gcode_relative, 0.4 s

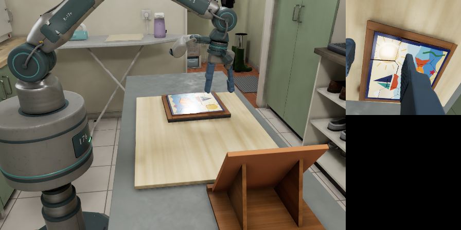R 635 97 975, -16 -4 -99, -96 -23 17, 72. Base. Camera 627 -900 1355, -12 89 -44, 99 12 -2

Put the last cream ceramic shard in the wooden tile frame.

G91 G1 X16.6 Y-59.5 Z12.1 A2.0 B-7.5 C-0.1 S89.9
